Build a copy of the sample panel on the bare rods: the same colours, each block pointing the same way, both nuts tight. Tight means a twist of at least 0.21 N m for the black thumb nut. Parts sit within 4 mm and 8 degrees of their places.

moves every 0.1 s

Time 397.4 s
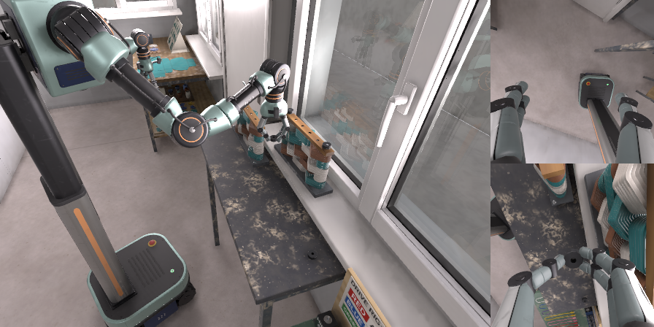C539 R526640466504600502598495517019t500481645i512518646m488517646e462605420 L383651593500600500566500425126t500575645i512426647m488426647e320619551

R485497547499491500500
R484498546499492500500
R485499543499494501500
R487500537499496502500
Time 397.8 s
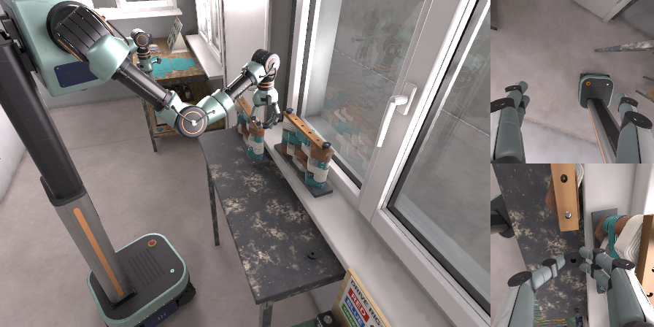C539 R521639484504600501596496527019t500482645i512518646m488517646e459608440 L383651593500600500566500425126t500575645i512426647m488426647e320619551

R490500530500497502500
R491500525500498502500
R493500518
R494499513500500501500
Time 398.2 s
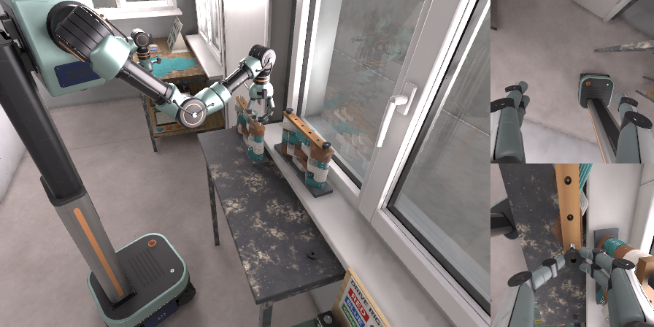C539 R517639496501600500595499531019t500482645i512518646m488517646e456606451 L382651593500600500566500425126t500575645i512426647m488426647e320619551

R496499506
R498499502
hold
hold
hold
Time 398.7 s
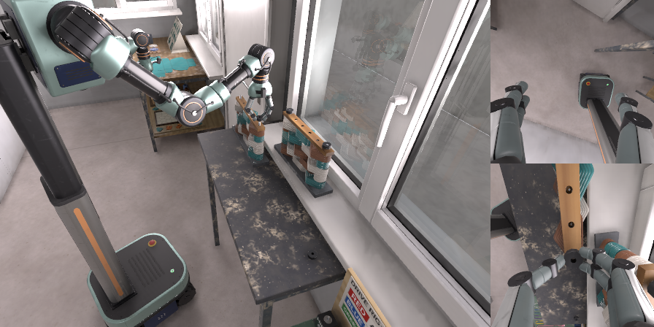C539 R516639499500600500595500531019t500482645i512518646m488517646e456606452 L382651593500600500566500425126t500575645i512426647m488426647e320619551

hold
R500499498
R500500497
hold
hold
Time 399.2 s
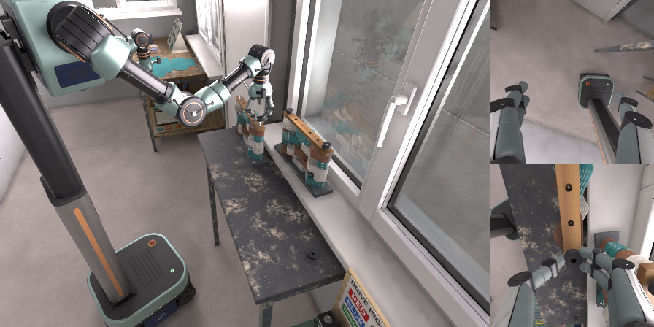C539 R516640499500600500595500531019t500482645i512518646m488517646e456606452 L382651593500600500566500425126t500575645i512426647m488426647e320619551

hold
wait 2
Rt500510497i500491497m500490496
R498500499
hold
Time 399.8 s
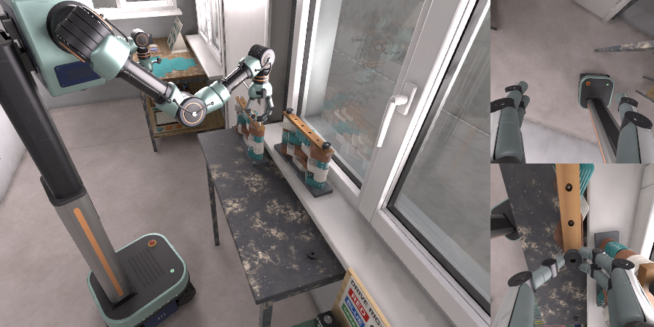C539 R516640498500600500595500531019t500481645i512518646m488516646e456606452 L383651593500600500566500425126t500575645i512426647m488426647e320619551

R499501499
hold
R499501499
hold
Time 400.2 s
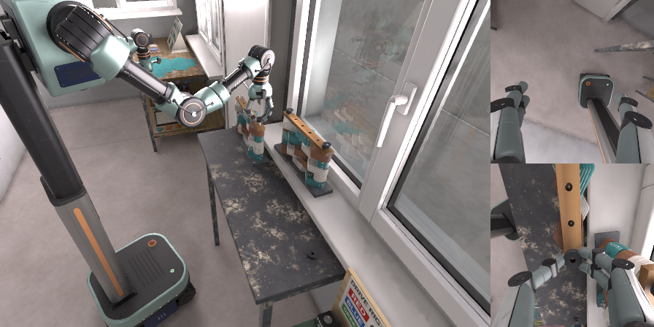C539 R516640499500600500595500531019t500481645i512517646m488516646e456606452 L382651593500600500566500425126t500575645i512426647m488426647e320619551

R499501499
R499501499
R499502499
hold
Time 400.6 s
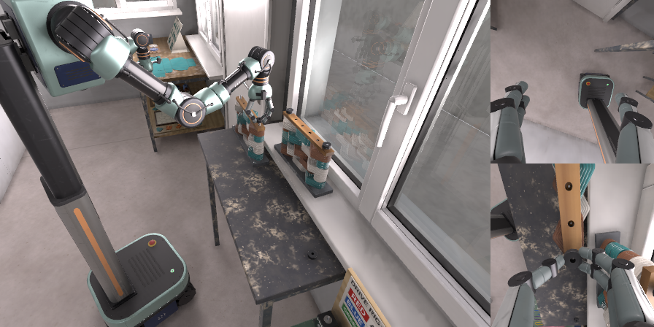C539 R516641499500600500595500531019t500481645i512517646m488516646e456607452 L382651593500600500566500425126t500575645i512426647m488426647e320619551

hold
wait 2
R500500499
R500501499
hold
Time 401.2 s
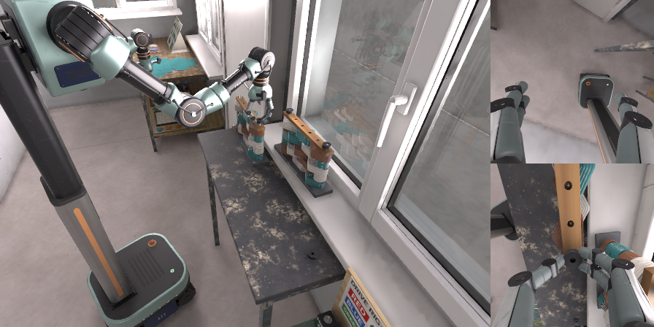C539 R516642499500600500595500531019t500481645i512517646m488516646e456607452 L382651593500600500566500425126t500575645i512426647m488426647e320619551

R499500499t500512496m500491497
R499501499
hold
R499500499
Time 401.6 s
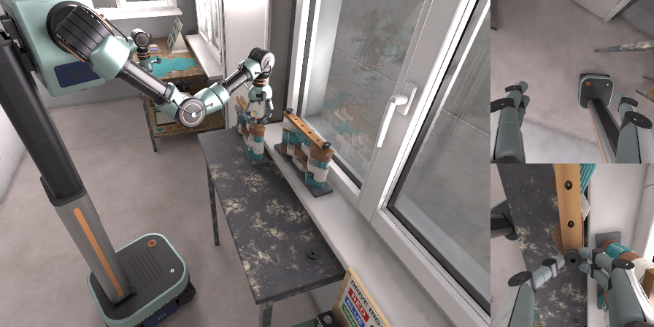C539 R516643499500600500595500531019t500481645i512517646m488516646e455607452 L382651593500600500566500425126t500575645i512426647m488426647e320619551

R499500499
R499501499
hold
R500500498
R500501498
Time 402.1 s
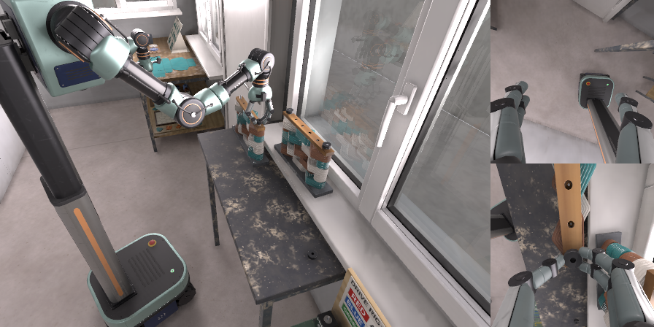C539 R516643499500600500595500531019t500481645i512518646m488516646e455607452 L382651593500600500566500425126t500575645i512426647m488426647e320619551

R499499499
hold
hold
hold
hold
hold
hold
Rt500511496i500493498m500492497
Rt500510496i500494498
hold
hold
Rt500509497m500493498
Ri500494498
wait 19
R500499499500501500500
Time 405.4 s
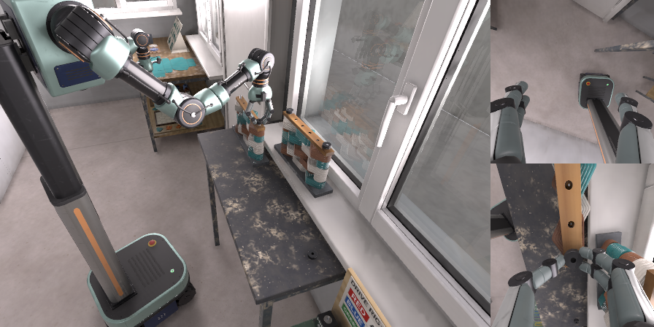C539 R516643499500600500595500531019t500481645i512518646m488517646e455607452 L382651593500600500566500425126t500575645i512426647m488426647e320619551

R500499499500507500500
R500499499500513500500
R500500499500516500500
R500500499500516500500
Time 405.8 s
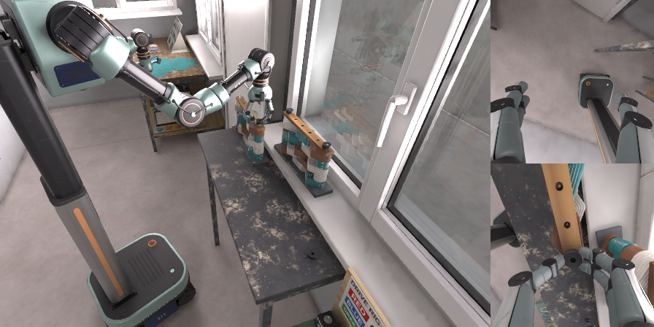C539 R516643499500600500599500516019t500481645i512518646m488517646e455607452 L382651593500600500566500425126t500575645i512426647m488426647e320619551

R500499499500516500500
R500499499500516500500
R500500498500516500500
R500499498500516500500
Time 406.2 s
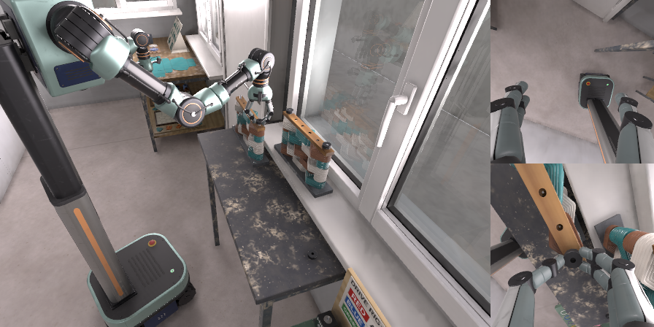C539 R515643499500600500600500492019t500481645i512518646m488516646e455607452 L382651593500600500566500425126t500575645i512426647m488426647e320619551

R500499498500516500500
R500500498500515500500
R499500498500516499500
R499499498500516499500
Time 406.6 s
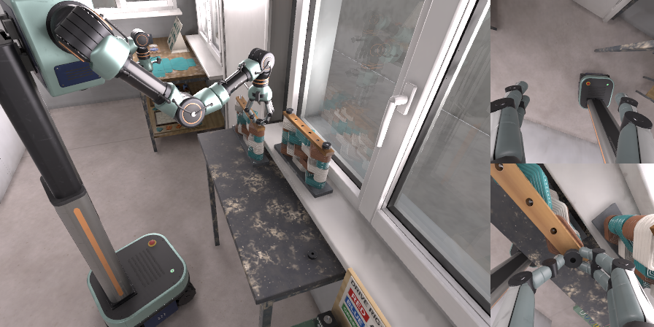C539 R515643499500600500596500473019t500481645i512518646m488516646e455607452 L382651594500600500566500425126t500575645i512426647m488426647e320619551

R500499498500516500500
R500500498500515500500
R500500498500516500500
R500499499500516500500
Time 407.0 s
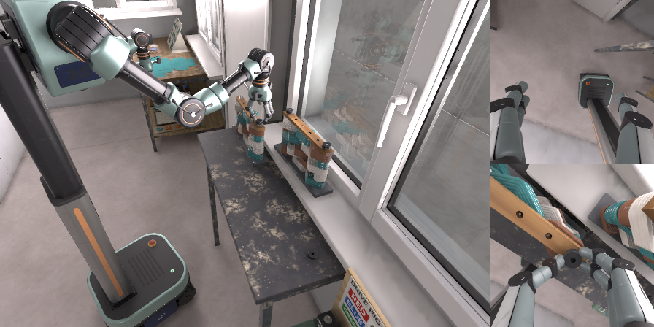C539 R515643499500600500586500448019t500481645i512518646m488516646e455607452 L382651594500600500566500425126t500575645i512426647m488426647e320619551

R500499499500516500500
R500500499500514500500
hold
R499499498500502500500
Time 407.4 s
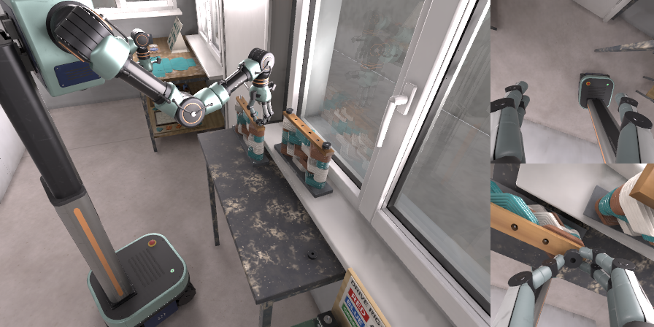C539 R515643499500600500575500434019t500481645i512518646m488516646e455607452 L382651593500600500566500425126t500575645i512426647m488426647e320619551

hold
hold
R500499498501505500500
R500499498501518500500
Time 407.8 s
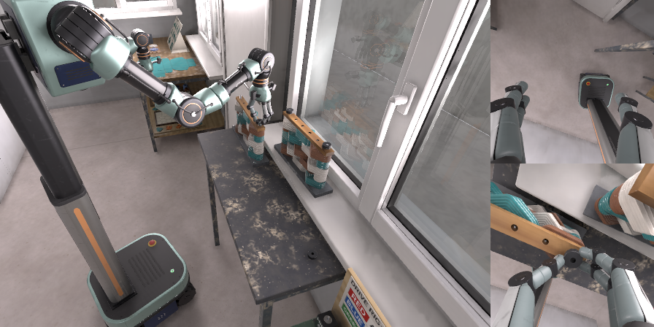C539 R515643499500600500573500432019t500481645i512518646m488516646e455607452 L383651594500600500566500425126t500575645i512426647m488426647e320619551

R499499499500530500500
R500500499500536500500
R500499499500537500500
R500499498500537500500
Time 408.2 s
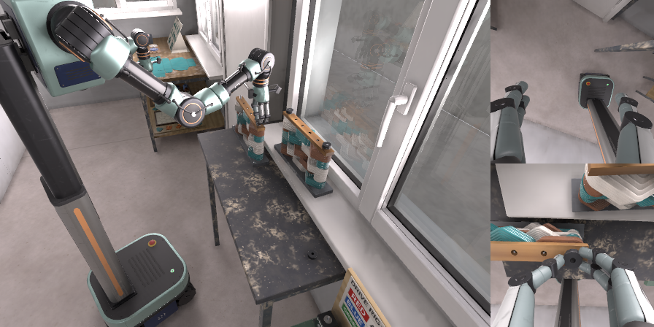C539 R515643500500600500533500406019t500481645i512518646m488516646e455607452 L382651593500600500566500425126t500575645i512426647m488426647e320619551

R500499498500537500500
R499499498500537500500
R499499498500537500500
R500499498500532500500
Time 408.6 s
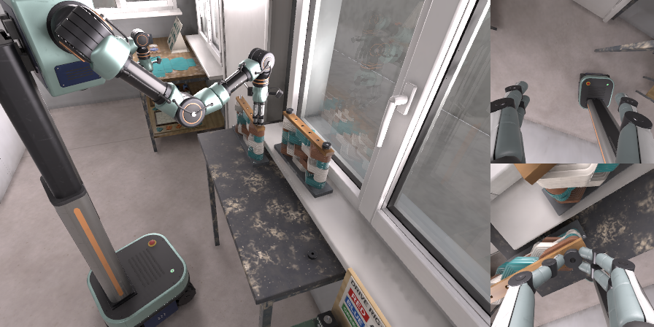C539 R516643500500600500480500402019t500481645i512518646m488516646e455607452 L383651594500600500566500425126t500575645i512426647m488426647e320619551

R499499498500520500500
R499499498
Ri500495499
hold
R499499498500500500500t500506498i500497500m500496499
Rt500501500i500499500m500499500
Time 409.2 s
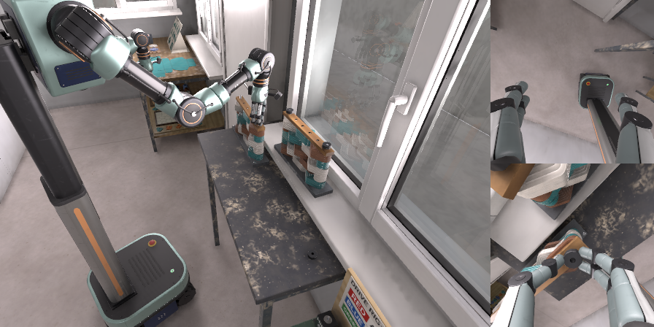C539 R516643500500600500462500407020t500480645i512518646m488517647e455607452 L382651594500600500566500425126t500575645i512426647m488426647e320619551

Rt500499500i500501500m500501500
Rt500498500i500503500m500502500
Rt500497500i500504500m500504500
hold
Ri500501500
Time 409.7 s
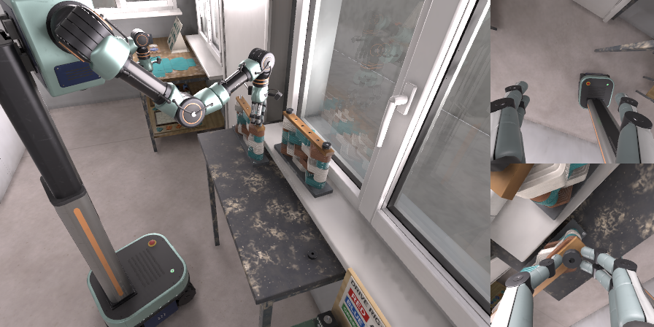C539 R516643499500600500462500407027t500476646i512521646m488520647e455607452 L382651593500600500566500425126t500575645i512426647m488426647e320619551

Rm500503500
Ri500501500
hold
hold
Ri500501500
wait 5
R499499499500496500500
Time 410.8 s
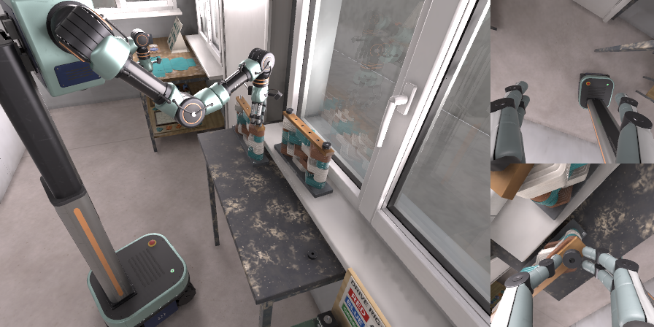C539 R516643500500600500463500407030t500476646i512523647m488523647e455607452 L382651593500600500566500425126t500575645i512426647m488426647e320619551

R499499499500485500500
R500499499500474500500
R500499499500469500500
R499499499500468500500
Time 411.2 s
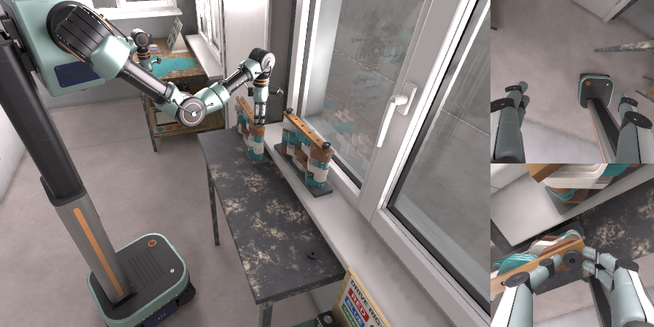C539 R516643500500600500500500400030t500476646i512523647m488523647e456607452 L382651593500600500566500425126t500575645i512426647m488426647e320619551

R499499499500468500500
R499499499500468500500
R499499499500468500500
R499499499500469500500
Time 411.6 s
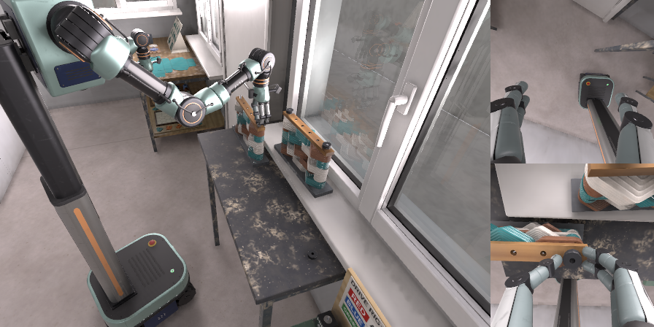C539 R516643499500600500540500408030t500476646i512523647m488523647e456606452 L382651593500600500566500425126t500575645i512426647m488426647e320619551

R499499499501469500500
R499499499501468500500
R500499498500468500500
R500499499500468500500
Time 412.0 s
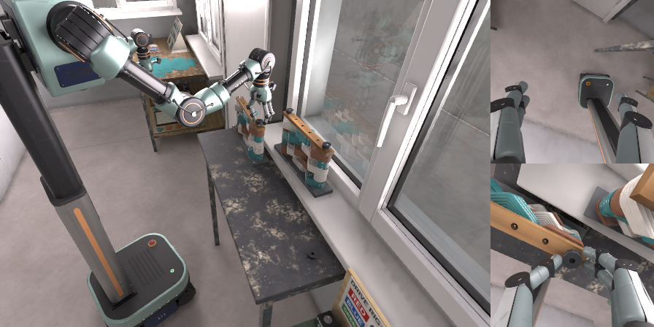C539 R516643499499600500580500440030t500476646i512523646m488523647e456607452 L382651593500600500566500425126t500575645i512426647m488426647e320619551

R499499499500468500500
R499499499500469500500
R499499499500469500500
R499499499500468500500
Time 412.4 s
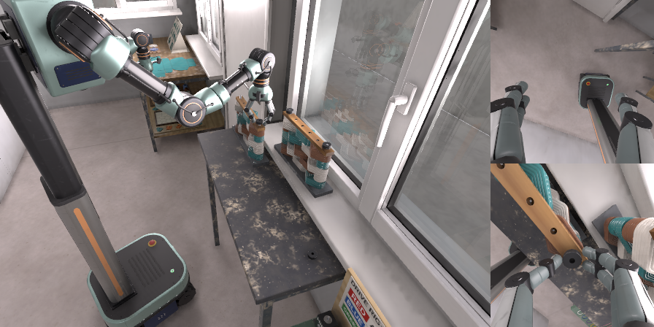C539 R516643499499600500598501482030t500476646i512523646m488523647e456606452 L382651593500600500566500425126t500575645i512426647m488426647e320619551

R499499499500467500500
R499499499500468500500
R499499499500469500500
R499499499500468500500
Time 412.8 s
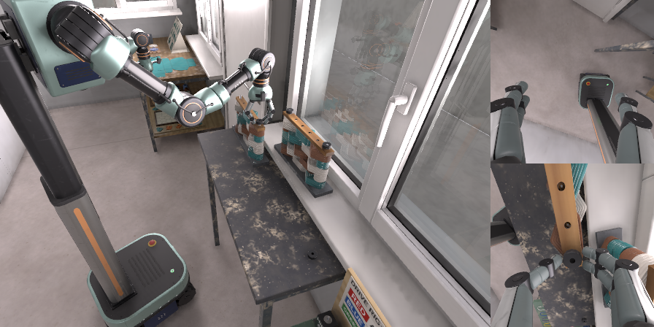C539 R516643499500600499596501528030t500476646i512523647m488523647e456606452 L382651593500600500566500425126t500575645i512426647m488426647e320619551

R499499499500468500500
R499499499500468500500
R499499499500468500500
R499499499500468500500
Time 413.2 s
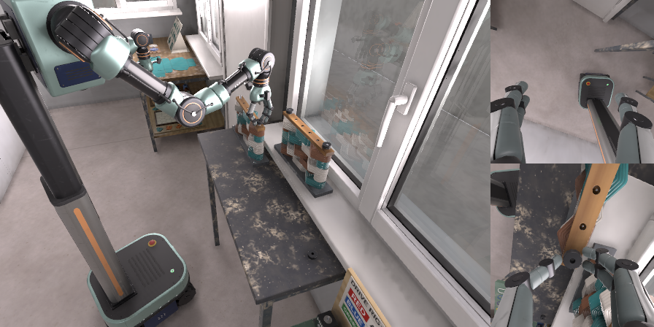C539 R516643499500600499573501569030t500476646i512523647m488523647e455607452 L382651593500600500566500425126t500575645i512426647m488426647e320619551

R499499499500469500500
R500499499500469500500
R500499499501472500500
R499499499501483500500
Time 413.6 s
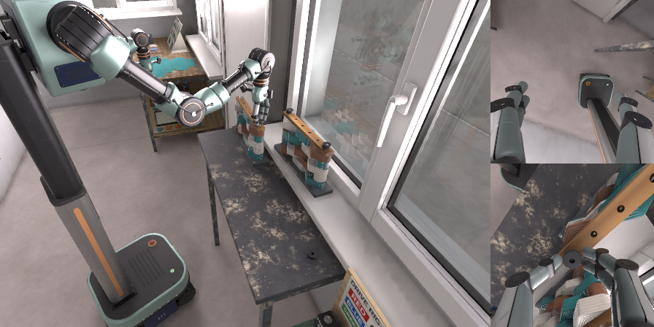C539 R516643499500600500539500592030t500476646i512523647m488523647e455607452 L382651593500600500566500425126t500575645i512426647m488426647e320619551

hold
hold
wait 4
Rt500506500i500495500m500495500
hold
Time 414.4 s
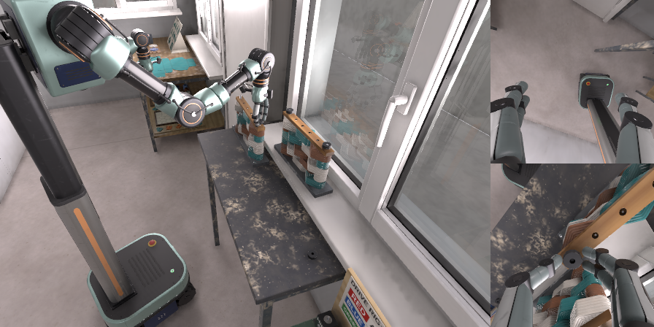C539 R516643499500600500537500593027t500477646i512522647m488522647e455607452 L382651593500600500566500425126t500575645i512426647m488426647e320619551

Rt500506500i500495500m500495500
Rt500500499i500495500m500495500
Ri500495500m500499500
Rt500506498i500498499m500497499
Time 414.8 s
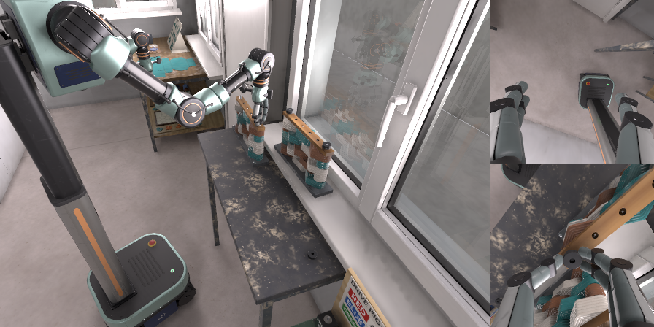C539 R516643499500600500537500593022t500478646i512517647m488518647e455607452 L382651593500600500566500425126t500575645i512426647m488426647e320619551

Rt500511497i500496498m500495498
Rt500514496i500494497m500492497
hold
hold
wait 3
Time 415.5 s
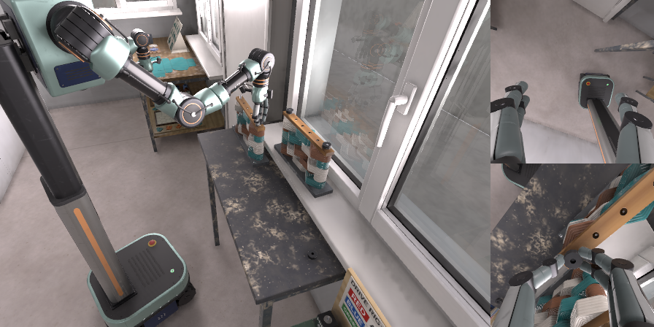C539 R516643499500600500537500593019t500481646i512517646m488517647e455607452 L383651593500600500566500425126t500575645i512426647m488426647e320619551

hold
hold
hold
hold
hold
R499499499
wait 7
R499499499500505500500
R499499499500520500500
R499499499500534500500
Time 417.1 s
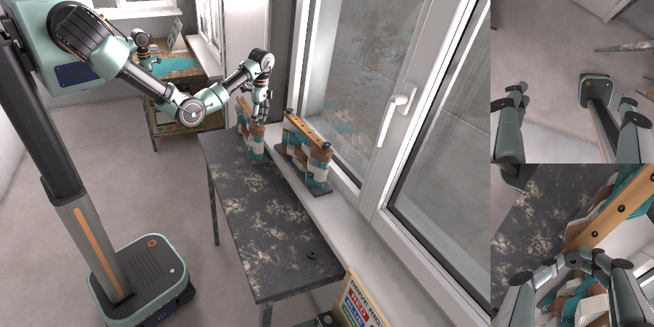C539 R516643499500600500548500588019t500481646i512517646m488518647e455607452 L382651593500600500566500425126t500575645i512426647m488426647e320619551

R499499500500540500500
R499499500500541500500
R500499500500541500500
R500499499500541500500
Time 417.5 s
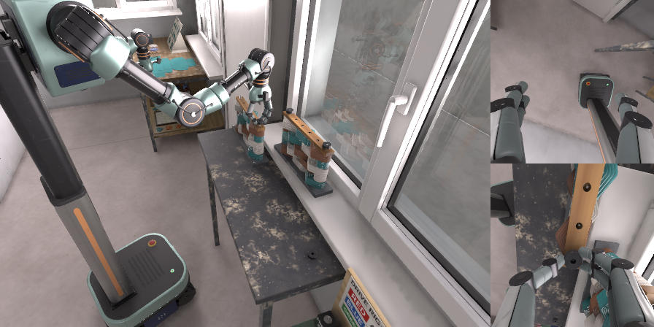C539 R516643499500600500589501546019t500481646i512517646m488518647e455607452 L382651593500600500566500425126t500575645i512426647m488426647e320619551

R500499499500541500500
R500499499500541500500
R499499499500542500500
R499499499500541500500
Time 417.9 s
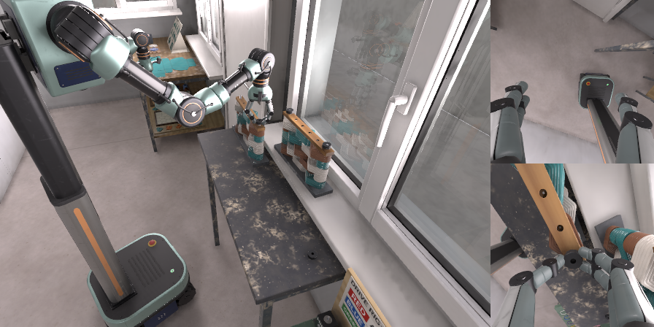C539 R515643499499600500600501496019t500481646i512517646m488518647e455607452 L382651593500600500566500425126t500575645i512426647m488426647e320619551

R500499499500542500500
R500499499500542500500
R500499499500541499500
R499499499500540500500
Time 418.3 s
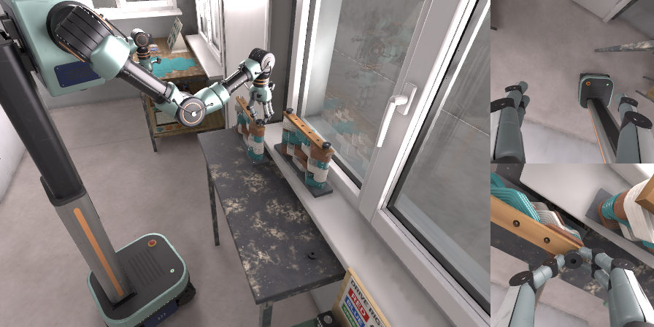C539 R516643500500600500575500434019t500481646i512517646m488518647e455607452 L382651593500600500566500425126t500575645i512426647m488426647e320619551

R499499499500541500500
R500499499500542500500
R500499499500541500500
R499499499500540500500
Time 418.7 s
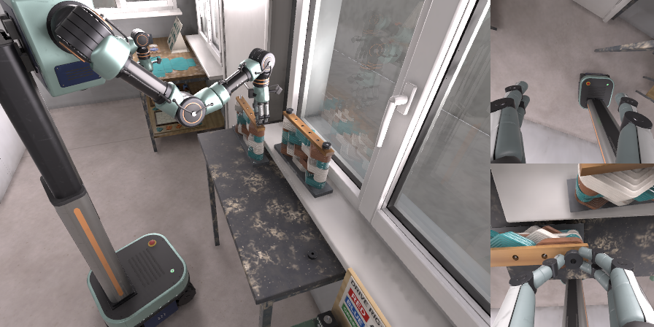C539 R516643500500600500532500405019t500481646i512517646m488518647e456606452 L383651593500600500566500425126t500575645i512426647m488426647e320619551

R499499498500541500500
R500499498500542500500
R499499498500536500500
R499499499500521500500
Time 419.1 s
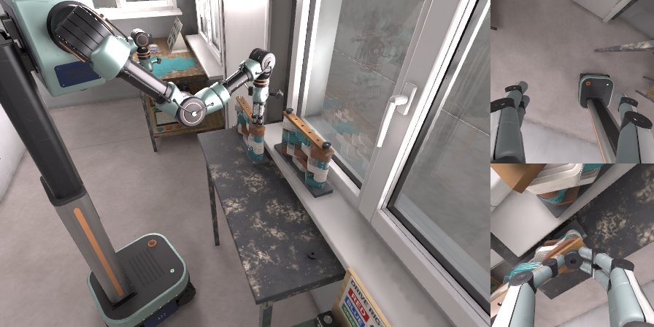C539 R516643500500600500468500405019t500481646i512517646m488518647e456606452 L383651593500600500566500425126t500575645i512426647m488426647e320619551

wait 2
Rt500510496i500494498m500493497
Rt500505498i500497499m500497499
Rt500499500i500501500m500501500
Rt500498500i500502500m500502500
Rt500497500i500503500m500503500
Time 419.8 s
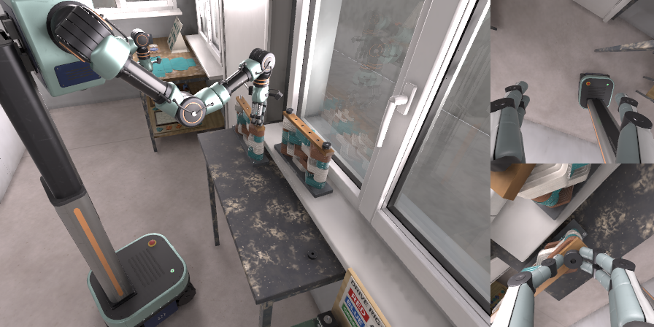C539 R516643500500600500463500407023t500479646i512519646m488520647e456606452 L382651593500600500566500425126t500575645i512426647m488426647e320619551

Rt500496500i500504500m500504500
hold
hold
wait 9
R499499499500497500500
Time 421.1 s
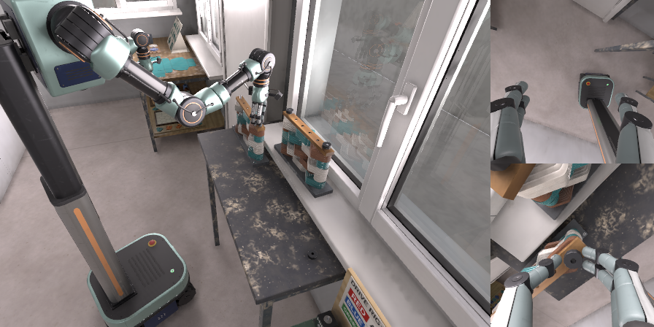C539 R516643500500600500463500407030t500476646i512523646m488523647e456606452 L382651593500600500566500425126t500575645i512426647m488426647e320619551

R499499499500485500500
R499499498500474500500
R499499498500469500500
R499499499500468500500
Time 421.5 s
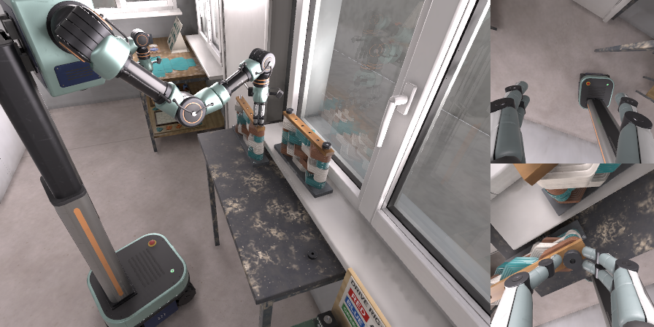C539 R516643500499600500493500400030t500476646i512523646m488523647e456606452 L382651593500600500566500425126t500575645i512426647m488426647e320619551

R499499499500467500500
R499499499500468500500
R500499499500468500500
R499499499500468500500
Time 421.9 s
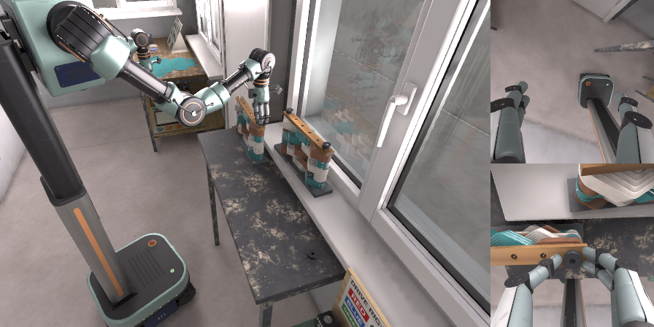C539 R516643499499600500539500408030t500476646i512523646m488523647e456606453 L382651593500600500566500425126t500575645i512426647m488426647e320619551

R499499499500468500500
R499499499500469500500
R499499499501468500500
R499499499501468500500
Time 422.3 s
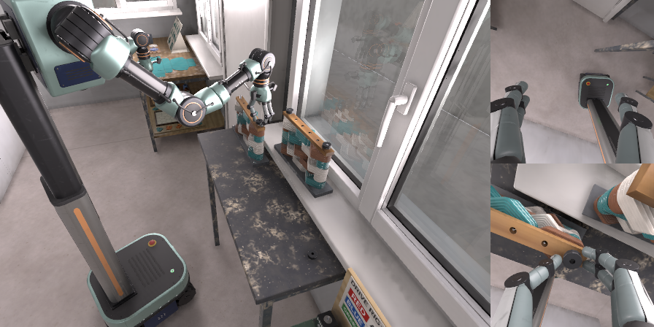C539 R516643499499600500576500436030t500476646i512523646m488523647e456606453 L382651593500600500566500425126t500575645i512426647m488426647e320619551

R500499498500469500500
R500499499500468500500
R499499499500468500500
R499499499500468500500
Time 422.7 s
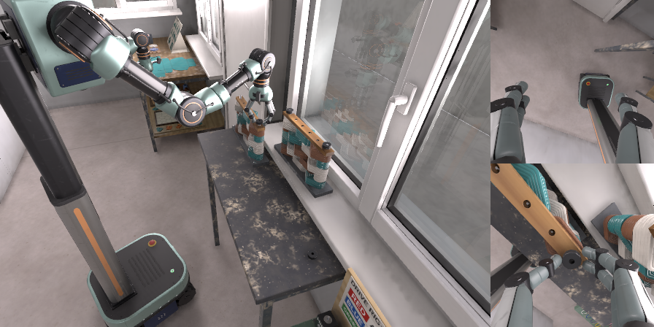C539 R516643499499600500597500477030t500476646i512523646m488523647e456606452 L382651593500600500566500425126t500575645i512426647m488426647e320619551

R499499499500469499500
R499499499500469499500
R498499499500468500500
R498499499500468500500
